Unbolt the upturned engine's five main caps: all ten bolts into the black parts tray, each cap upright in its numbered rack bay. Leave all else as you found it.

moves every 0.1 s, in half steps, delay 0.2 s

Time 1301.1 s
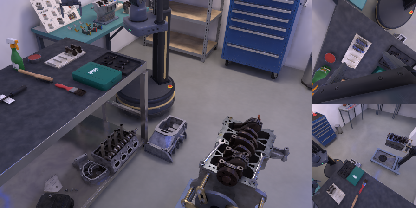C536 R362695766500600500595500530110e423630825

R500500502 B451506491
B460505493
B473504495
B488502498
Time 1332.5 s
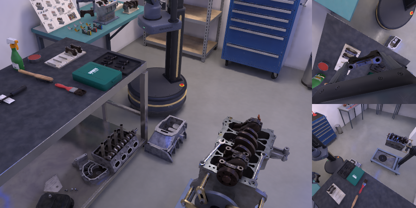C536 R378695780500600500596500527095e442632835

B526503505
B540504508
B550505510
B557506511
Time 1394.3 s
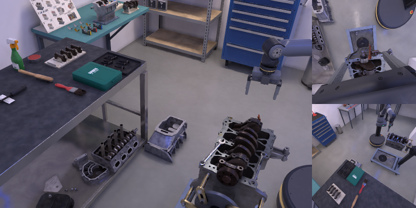C536 R619695523500600500595500467110e703631536

B498555489
B499545491
B499533493
B499520496
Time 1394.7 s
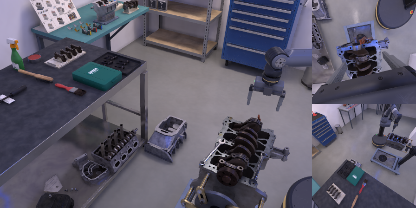C536 R616695505500600500594500465110e700631515

B500509499
B502509499
B505517496
B508528494
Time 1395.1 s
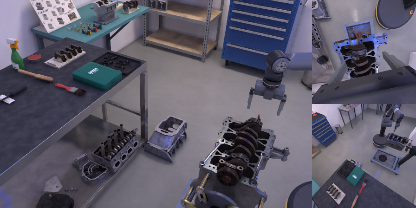C536 R615695503500600500593500464110e699631510

B511538493
B513547491
B515553489
B517559488
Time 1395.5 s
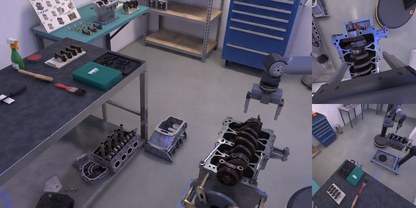C536 R608695492500600500593500462110e692631497

B518562488
B519564487
B519564487
B518563487
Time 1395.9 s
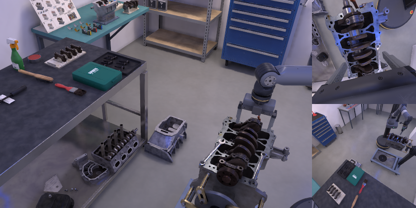C536 R594695473500600500591500459110e679631476

B517560488
B515553489
B513546491
B511538493
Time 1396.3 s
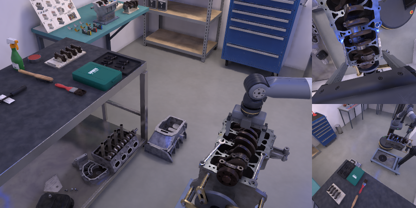C536 R581695456500600500589500455110e666631455

B508530494
B505518496
B502508498
hold
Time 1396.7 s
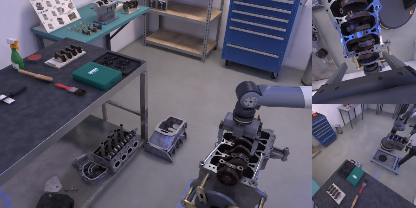C536 R574695447500600500589500454110e659631445

hold
hold
hold
hold
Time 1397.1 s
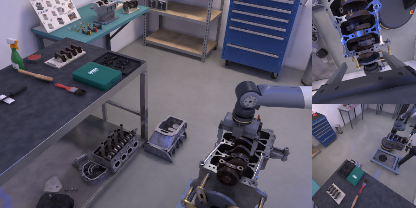C536 R574695447500600500589500454110e659631445

hold
R502512498
R501528496
R499546496
R497556496
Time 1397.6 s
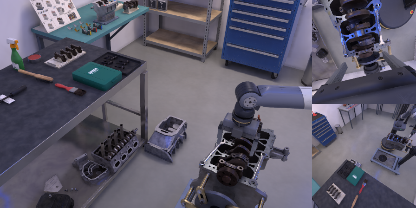C536 R574697447500600500589500454110e658631445

R498552498
R500536500
R502518500
hold
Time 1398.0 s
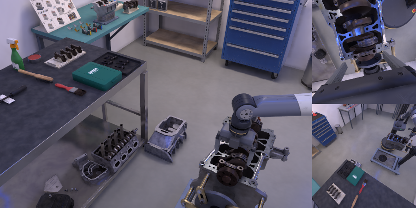C536 R573708446500600500589500454110e656634444

R504498501
hold
hold
hold
R504506501
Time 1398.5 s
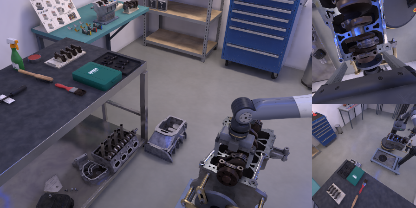C536 R573710446500600500589500454110e656634444

R506514501
R508524501
R508530503
R506534503
R504532501
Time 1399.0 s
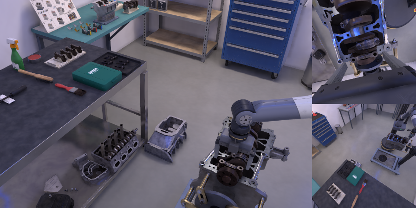C536 R574715446500600500589500454110e656634444

R504526501
R504516501
R504506501
hold
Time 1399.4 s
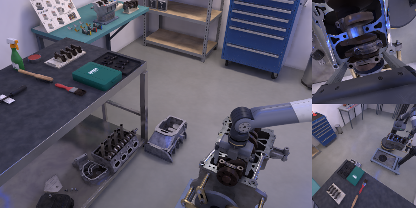C536 R574721446500600500589500454110e655635445

hold
R502498500
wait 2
R502498502500500500490
R500498502500500500460
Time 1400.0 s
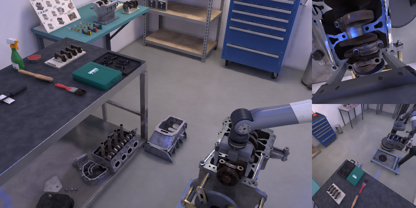C536 R574721446500600500589500454109e654635444

R500498502500500500460
R502498502500500500460
R502498502500500500490
R502498502500500500490
